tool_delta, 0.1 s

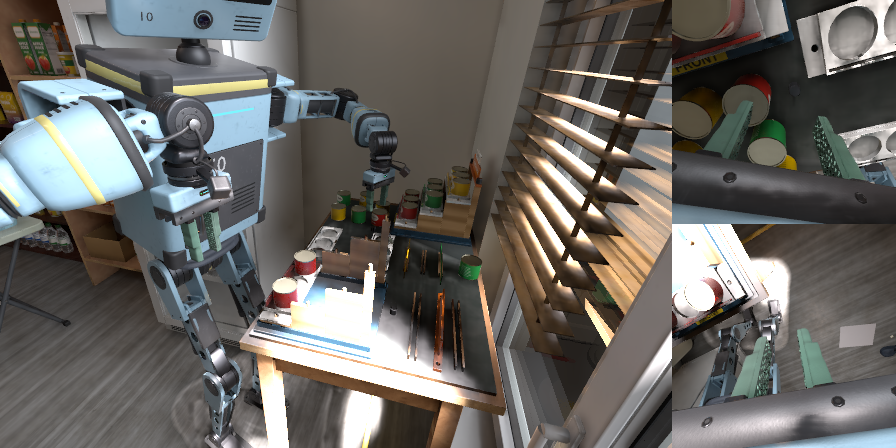R -214 294 468, 0 100 0, -50 0 -87, 28. L 143 450 1006, -2 100 0, -70 -2 -71, 61. Base. Camera 551, 1 46 89, 100 -2 0

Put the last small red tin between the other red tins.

L489460505501502502500 B500500500
